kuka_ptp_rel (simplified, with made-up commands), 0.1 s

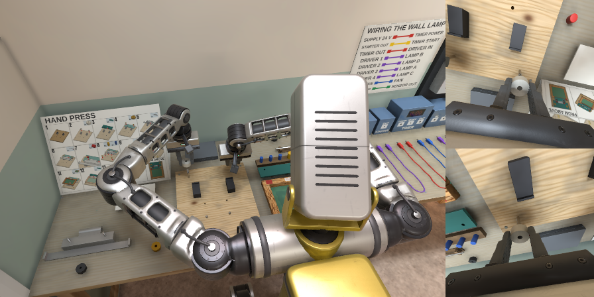R joints 109 -5 -109 79 -89 71 -95, 482 92 79, 36 0 -93, 1 100 1, 32. L joints 101 49 -94 89 97 -95 40, 488 267 110, 0 0 -100, 0 100 0, 31. Torso joints 321. Base. Camera -216 229 814, 72 -10 -68, -17 -99 -3

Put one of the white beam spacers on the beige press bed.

R: PTP_REL {A1 -0.13, A2 -0.25, A3 0.01, A4 -0.47, A5 0.15, A6 0.17, A7 -0.28}
R: GRIP(22.9)
L: GRIP(20.8)
